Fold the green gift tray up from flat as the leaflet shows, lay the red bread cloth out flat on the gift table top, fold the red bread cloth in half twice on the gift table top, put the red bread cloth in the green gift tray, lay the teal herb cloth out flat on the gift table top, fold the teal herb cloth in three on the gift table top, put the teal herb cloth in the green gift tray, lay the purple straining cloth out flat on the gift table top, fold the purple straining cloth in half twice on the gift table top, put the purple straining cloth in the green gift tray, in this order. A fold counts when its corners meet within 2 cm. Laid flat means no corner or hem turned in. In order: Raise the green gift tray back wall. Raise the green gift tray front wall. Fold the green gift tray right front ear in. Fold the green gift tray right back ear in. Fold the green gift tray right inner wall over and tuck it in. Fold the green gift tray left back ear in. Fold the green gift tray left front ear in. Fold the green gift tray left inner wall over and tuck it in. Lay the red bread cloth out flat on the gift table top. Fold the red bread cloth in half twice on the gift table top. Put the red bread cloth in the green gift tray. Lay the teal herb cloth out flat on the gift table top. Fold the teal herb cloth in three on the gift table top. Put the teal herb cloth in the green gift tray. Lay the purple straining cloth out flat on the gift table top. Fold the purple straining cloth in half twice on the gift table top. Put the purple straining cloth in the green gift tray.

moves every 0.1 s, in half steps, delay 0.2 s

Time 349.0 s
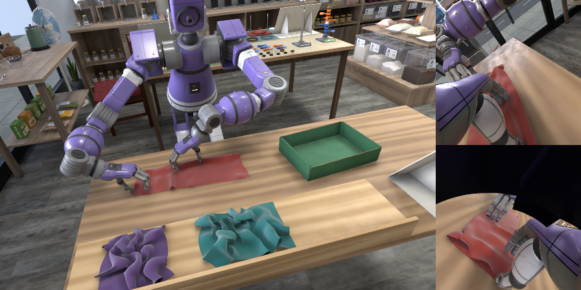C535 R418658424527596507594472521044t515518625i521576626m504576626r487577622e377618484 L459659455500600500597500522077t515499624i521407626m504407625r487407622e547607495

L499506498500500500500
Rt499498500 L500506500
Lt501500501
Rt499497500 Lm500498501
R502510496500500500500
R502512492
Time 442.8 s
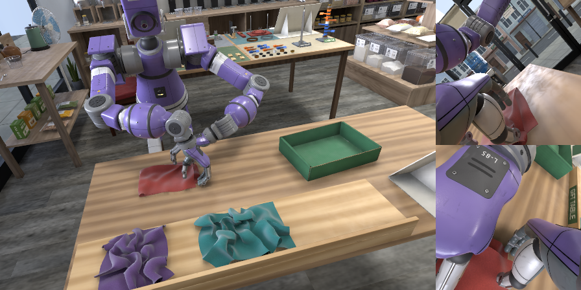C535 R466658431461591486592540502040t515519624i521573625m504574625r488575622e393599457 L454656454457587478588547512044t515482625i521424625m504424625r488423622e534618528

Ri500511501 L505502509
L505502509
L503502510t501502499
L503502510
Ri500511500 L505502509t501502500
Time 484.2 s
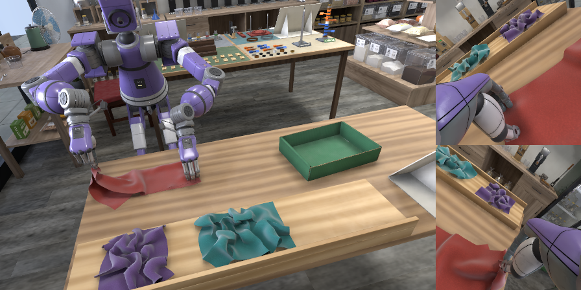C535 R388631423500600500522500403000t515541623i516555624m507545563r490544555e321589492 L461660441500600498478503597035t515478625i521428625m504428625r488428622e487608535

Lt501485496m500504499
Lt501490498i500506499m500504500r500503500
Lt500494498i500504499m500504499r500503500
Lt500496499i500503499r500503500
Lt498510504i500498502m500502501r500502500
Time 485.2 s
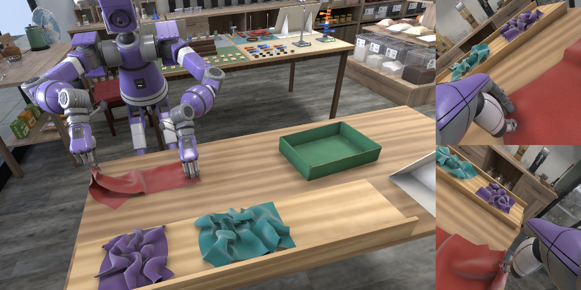C535 R388631423500600500522500403000t515541623i516555624m507545563r490544555e321589492 L461660441500600497478503597014t515466624i521439625m504436625r488437622e487608535

L500500500i500508497
hold
Lt499510504i500496502m500499502r500501500
Lt499510504i500499502m500502502
hold
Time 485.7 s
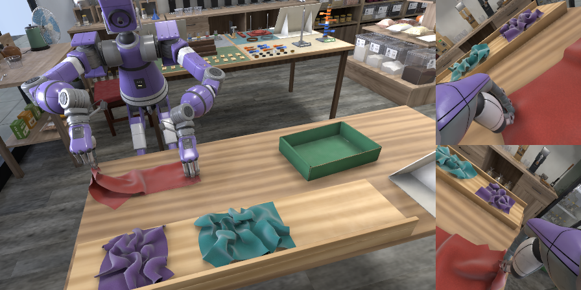C535 R388631423500600500522500403000t515541623i516555624m507545563r490544555e321589492 L462660441500600497478503597000t516454621i521444623m504440623r488442622e487608535

Lt500499500i500501500m500501500r500502500
Lt501489497i500505498m500502499r500504500
Lt501487496i499506498m500502499
Lt501489496
Lt501490496i499506498m500503499
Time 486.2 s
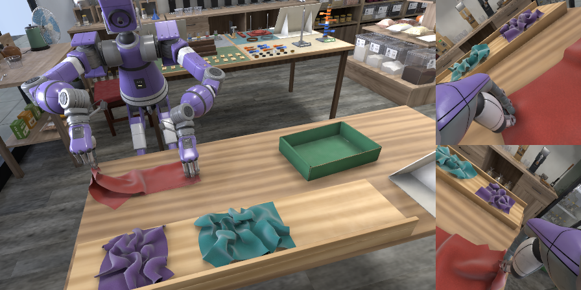C535 R388631423500600500522500403000t515541623i516555624m507545563r490544555e321589492 L462660441500600497478503597000t516457623i521444624m504442625r488445622e487608535

Lt502490496
Lt500503503i501503501m500503501r500505500
Lt500503503m500503501
Lt500501502i500504500m500504501r500506500
Lt500496500i500507499m500505500
Lm500505500
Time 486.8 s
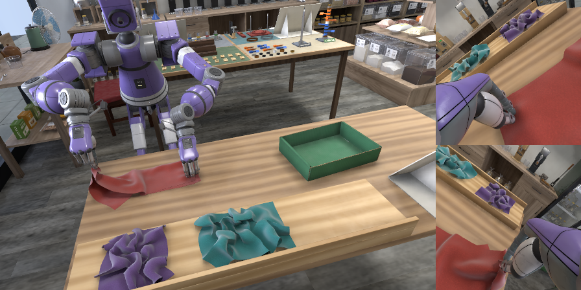C535 R388631423500600500522500403000t515541623i516555624m507545563r490544555e321589492 L462660441500600497478503597000t515457625i521445626m504447625r488451622e487608535

Li500507498m500505499
Lt501491497i499508497
Lt502484494i498511496m501505497
Lt503478492i498513495m501506497
hold
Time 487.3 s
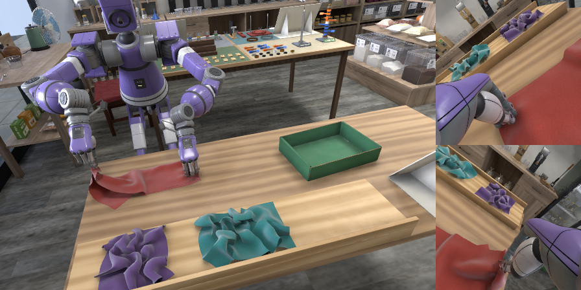C535 R388631423500600500522500403000t515541623i516555624m507545563r490544555e321589492 L461660441500600497478503597000t514456625i522449626m504451626r488453622e487608535

hold
L500494500t503482493i498512495r500499500
L499488503t502489496i498508497m500503499
L499484503t502502499i499499499m500495500r500493500
L499484503t502501500i500501500m500498500r500497500
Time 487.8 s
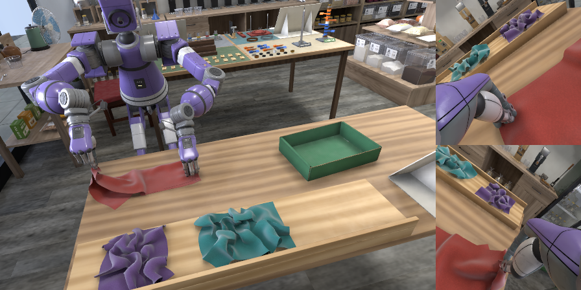C535 R388631423500600500522500403000t515541623i516555624m507545563r490544555e321589492 L461659441501600498478503597000t513454625i522450626m504452625r488453622e487608535

Lt502506499i500495500m500493500r500493500
L499498503t501501499i500498500m500498500r500498500
Lt501506499i500494499m500493500r500493500
L500500504t501501500i500496500m500499500r500499500
L499500505t501505500i500490500m500494500r500494500
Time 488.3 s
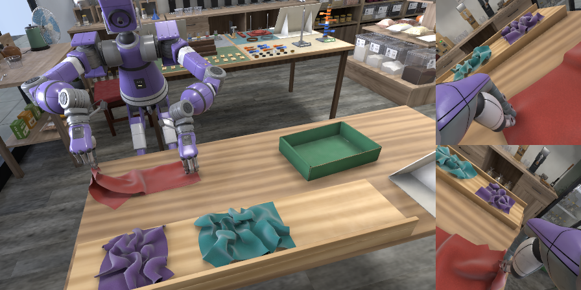C535 R388631423500600500522500403000t515541623i516555624m507545563r490544555e321589492 L461657442500600497478503597000t514460624i521450626m504447625r488446622e488607535

L499502503497500499500t501510500i500488500m500490500r500490500
L499508503t500515500i500485500m500485500r500489499
L498514501500500500500t500516500i500484500m500484500r500486500e500500500
L500518500i500489500r500489500e499500498
L500516500
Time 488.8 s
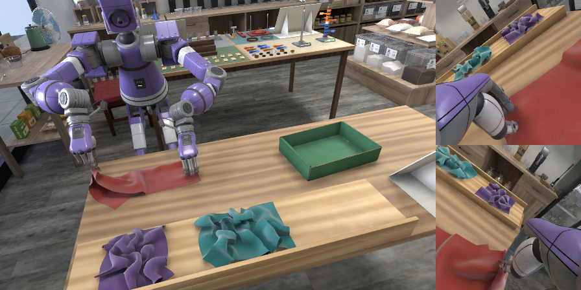C535 R388631423500600500522500403000t515541623i516555624m507545563r490544555e321589492 L461658443501600496478504597025t515473624i521433625m504432625r487434621e489607536

hold
hold
L500506500t501502500
Lt501503501
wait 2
Lt501500500i500501500r500504500
Lt501493499i500505500m500502500r500506500
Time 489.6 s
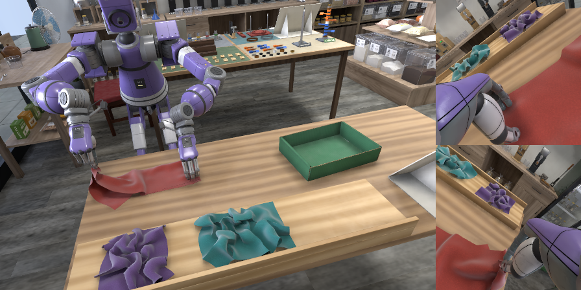C535 R388631423500600500522500403000t515541623i516555624m507545563r490544555e321589492 L461660442501600497478503597041t514481624i521425625m504424625r487425622e489607536

Lt502486497i500508498m500504499r500505500
Lt502482496i500510498m500505499r500503500
Lt501485497i500508498m500505499r500503500
Li500506499m500505499r500503500
Li500504500m500504500r500504500
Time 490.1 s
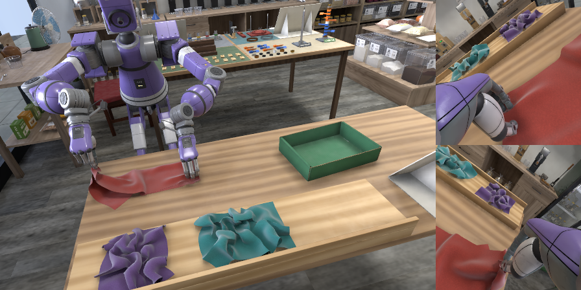C535 R388631423500600500522500403000t515541623i516555624m507545563r490544555e321589492 L461661442501600497478503597021t516467622i521433624m504429624r487430622e489608536

Lt499512504i500496502m500500502r500499500
Lt499509503m500498501r500502500
Lt500500501i500499500m500500501r500503500
Lt501490497i500506498m500503499
Lt501487496i500508498m500504499
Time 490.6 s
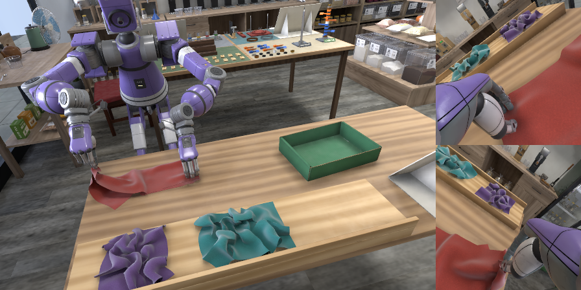C535 R388631423500600500522500403000t515541623i516555624m507545563r490544555e321589492 L461660442501600496478504597020t515467623i521433625m504431625r487434622e489608536

Li500506499m500504499r500501500
Lr500501500
Li500502500m500502500r500502500
Lt500498500i500502500m500502500r500502500
Li500503500m500502500r500502500
Lt500498500m500502500r500502500
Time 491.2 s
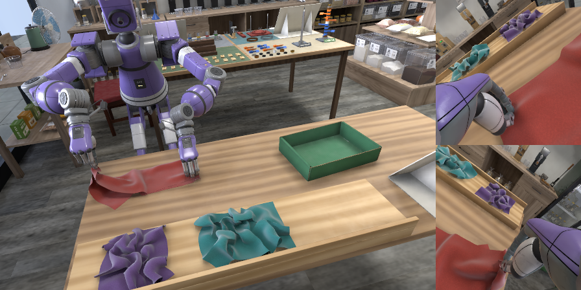C535 R388631423500600500522500403000t515541623i516555624m507545563r490544555e321589492 L461661442501600497478504597000t516454619i521442623m504436624r488438622e489608536

Lt500497500i500503499m500503500r500502500
Lt500496499i500504499r500502500
Lr500502500
Lt501496499i499504499m500502500r500502500
hold
Lt501495499i499505499m500502500r500501500
Lt501495498r500501500
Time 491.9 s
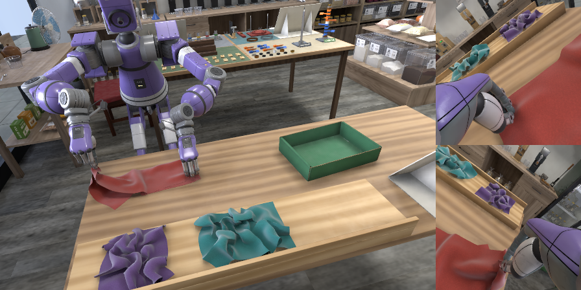C535 R388631423500600500522500403000t515541623i516555624m507545563r490544555e321589492 L461661442501600497478504597000t516453620i520443624m504440624r488442622e489608536

Li500506498m500502499r500502500
Lt501494498m500502500
L503498501
L503490501i500506498m500501500
L503480501t501495498
L500476500t500501500i500503499m500499500r500499500
L503480501t500512503i500497501m500495502r500494500
L508486502t499518504i500493501m500493502r500491500
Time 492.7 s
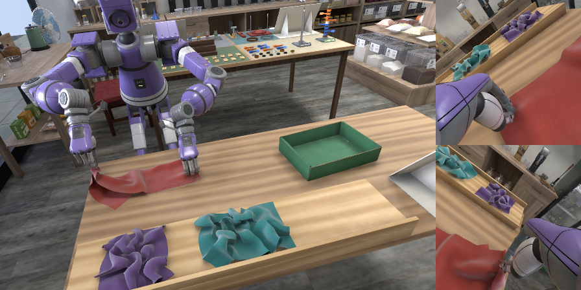C535 R388631423500600500522500403000t515541623i516555624m507545563r490544555e321589492 L461659443501600497478503597000t516452621i521443624m504443624r488444622e489607536

L514492504t500514503i500494501m500495501r500494500
L515496505497500499500t500513501i500491500m500493500r500492500
L515496505t500504500i500497500m500498500r500498500
L515496505t500507500i500493500m500494500r500493500
L512496505t500509500i500492500m500492500r500492500
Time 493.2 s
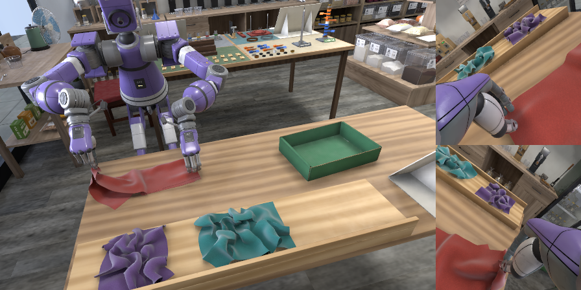C535 R388631423500600500522500403000t515541623i516555624m507545563r490544555e321589492 L464655443501600496478504597018t515470625i521436625m504436625r488436622e491606538

L506498503m500492500r500492500
L503500501
hold
hold
L501506502t500497500r500502500
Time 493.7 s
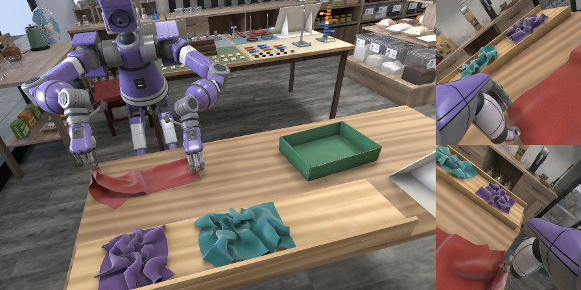C535 R388631423500600500522500403000t515541623i516555624m507545563r490544555e321589492 L466654444501600495478505597038t515480624i521427625m504426625r488426622e493605539

L501514502t500492499i500502500m500502500r500504500
L501518502503500501500t500497500r500502500
L499516503t500498500i500501500m500501500r500502500
L499514503t500493499i500505500m500503500
L501514502t500501500i500500501m500501500
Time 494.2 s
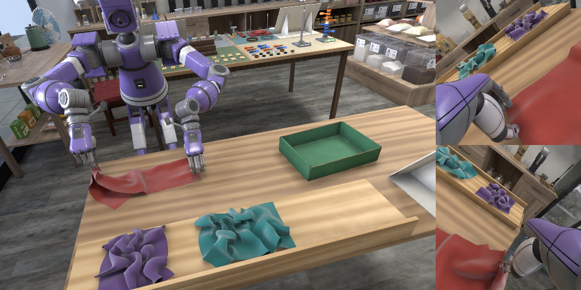C535 R388631423500600500522500403000t515541623i516555624m507545563r490544555e321589492 L467657445501600497478504597033t515476624i521428625m504427625r488428622e492606539

L500514500t500494499i500504500m500503500
L499512498t500504501i500499500m500501500
L499506498
L500504500t500505501i500499500
Lt500502500i500502500m500502500r500502500
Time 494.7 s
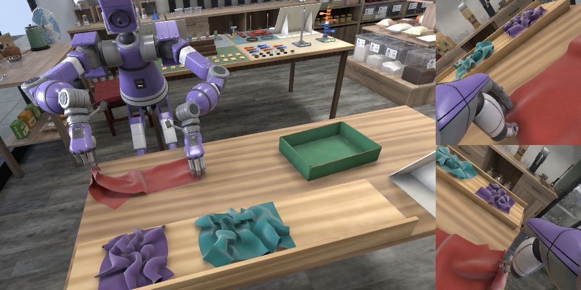C535 R388631423500600500522500403000t515541623i516555624m507545563r490544555e321589492 L466660445501600496478504597028t515473624i521430625m504430625r488429622e492608539

Lt500496499i500504499r500506500
Lt501489498i500507499m500503499
Lt501485496i500508498m500504499
Lt501487497i500507499m500504499r500503500
Lt501491497i499506498m500504499r500503500
Lr500503500
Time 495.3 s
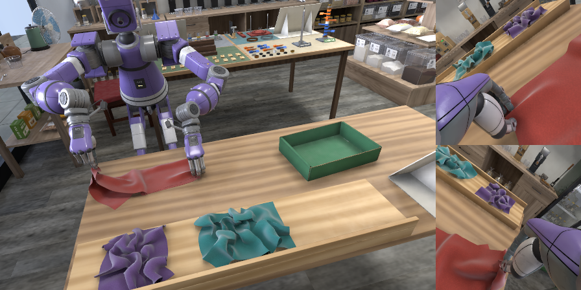C535 R388631423500600500522500403000t515541623i516555624m507545563r490544555e321589492 L466661445501600496478504597012t516462621i521437624m504434624r488435622e492608539

Lt500496499i500504499m500503500r500503500
hold
hold
Lt500497500i500503500m500502500r500502500
Li500504500m500502500r500502500
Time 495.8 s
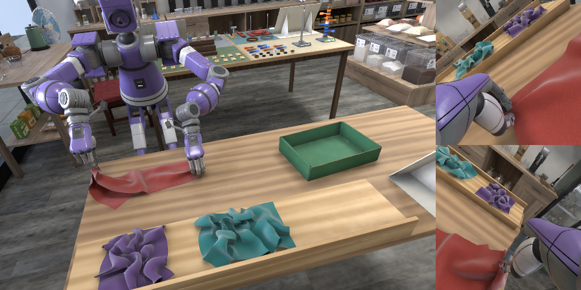C535 R388631423500600500522500403000t515541623i516555624m507545563r490544555e321589492 L466661445501600496478504597001t516456620i521441623m504438624r488439622e492608539

Lt500496499m500503499r500502500
Lt500495499i500505499m500503500r500503500
Lt500494498i499506498
Lm500503500
Lt500493498m500503499r500502500
Li500507498
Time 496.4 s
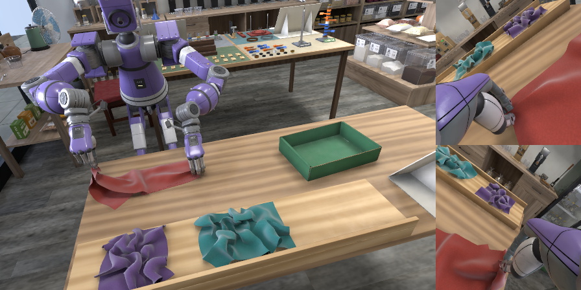C535 R388631423500600500522500403000t515541623i516555624m507545563r490544555e321589492 L466660445501600496478504597000t516456621i520442624m504441624r488443622e492608539

Lm500503499
L500492504t501492497r500501500
L498482508i500508498m500504499
L496474509
L496472509r500501500e511482503
L496472509t500491497i499509497m500503499
L496476509r500501500
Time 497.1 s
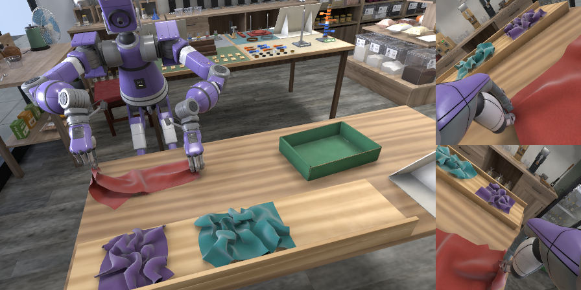C535 R388631423500600500522500403000t515541623i516555624m507545563r490544555e321589492 L466657446501600496478504597000t516456622i521442625m504442624r488445622e493607540

L497486506m500504499r500501500
Lt501490496r500501500
Lr500501500
Li500510497
hold
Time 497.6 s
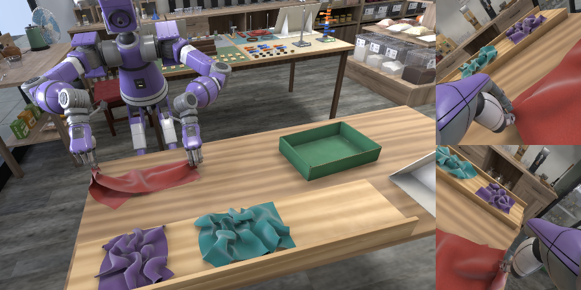C535 R388631423500600500522500403000t515541623i516555624m507545563r490544555e321589492 L465653448501600497478504597000t516456622i520442625m504443625r488447622e495604541

Lm501504498
Lt501489496r500501500
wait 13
R489494518497502499500 L500478512
R479488532495502499500 L499456526497500499500
R473484541495500499500 L497446532
R474484543495500499500e453490518 L496448532497500499500
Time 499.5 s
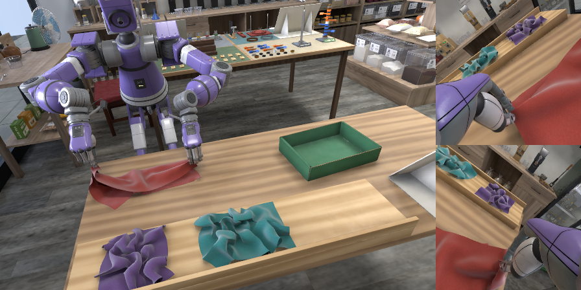C535 R387630426500600499521499402000t515541623i516555624m507545563r490544555e320590492 L465650450501600496478504597000t516456622i521442626m504443625r488448622e495603541

R475486542495500499500 L496450530497500499500
R474482540495500499500 L496448530497500499500
R478472533495500499500 L500444528496500500500
R483460526495500499500 L501440522495500499500
R485456522496500500500 L502438520495500499500e513470511
